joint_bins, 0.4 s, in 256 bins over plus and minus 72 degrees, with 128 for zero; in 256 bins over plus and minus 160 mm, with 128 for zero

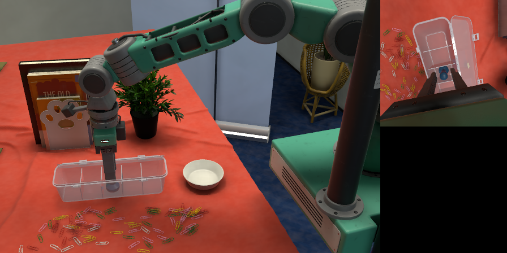R joints -68 39 27 53 0 60 -14, 286 554 55, 0 0 -100, 99 -15 0, 42. Torso joints 480. Camera -611 615 746, 81 -24 -54, -28 -96 0

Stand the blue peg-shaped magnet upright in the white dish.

128 128 128 128 128 128 128 5 128
